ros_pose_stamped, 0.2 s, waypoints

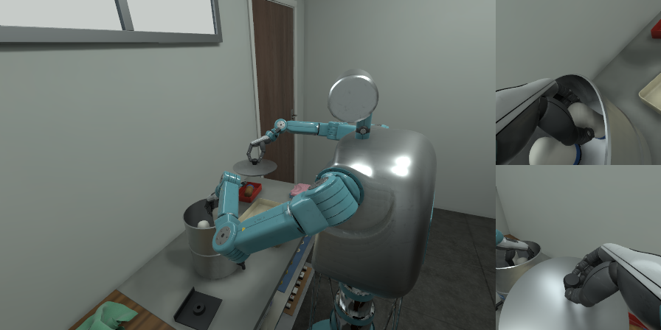R 570 -177 370, -16 58 -80, 92 37 9, 22, tips 15 27 124, 21 67 125, 4 60 125. L 567 126 228, 0 1 -100, -100 -5 0, 41, tips 15 -18 124, 21 -75 125, 4 -75 125. Base. Camera -113 722 851, 58 -71 -41, -80 -60 -9
right_pose: {position: {x: 0.5696, y: -0.1771, z: 0.3704}, orientation: {x: -0.519, y: -0.794, z: -0.211, w: 0.236}}
right_gripper: {position: 0.0216}
right_thumb: {thumb_x: 0.0154, thumb_y: 0.0273, thumb_z: 0.1241}
right_index: {index_x: 0.0214, index_y: 0.0674, index_z: 0.1252}
right_middle: {middle_x: 0.0041, middle_y: 0.0603, middle_z: 0.1249}
left_pose: {position: {x: 0.5674, y: 0.1257, z: 0.2278}, orientation: {x: -0.725, y: 0.689, z: 0.003, w: 0.002}}
left_gripper: {position: 0.0414}
left_thumb: {thumb_x: 0.0152, thumb_y: -0.0185, thumb_z: 0.1242}
left_index: {index_x: 0.0215, index_y: -0.0749, index_z: 0.1253}
left_middle: {middle_x: 0.0036, middle_y: -0.0748, middle_z: 0.1250}
base: {forward: 0.0000, left: 0.0000, turn_left: 0.000}

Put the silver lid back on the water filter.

right_pose: {position: {x: 0.5701, y: -0.1768, z: 0.3704}, orientation: {x: -0.524, y: -0.791, z: -0.210, w: 0.235}}
right_gripper: {position: 0.0078}
right_thumb: {thumb_x: 0.0167, thumb_y: 0.0373, thumb_z: 0.1219}
right_index: {index_x: 0.0206, index_y: 0.0621, index_z: 0.1243}
right_middle: {middle_x: 0.0041, middle_y: 0.0571, middle_z: 0.1238}
left_pose: {position: {x: 0.5679, y: 0.1265, z: 0.2288}, orientation: {x: -0.461, y: 0.887, z: -0.002, w: -0.001}}
left_gripper: {position: 0.0426}
left_thumb: {thumb_x: 0.0152, thumb_y: -0.0170, thumb_z: 0.1242}
left_index: {index_x: 0.0214, index_y: -0.0760, index_z: 0.1253}
left_middle: {middle_x: 0.0037, middle_y: -0.0764, middle_z: 0.1251}
base: {forward: 0.0001, left: -0.0003, turn_left: 0.000}
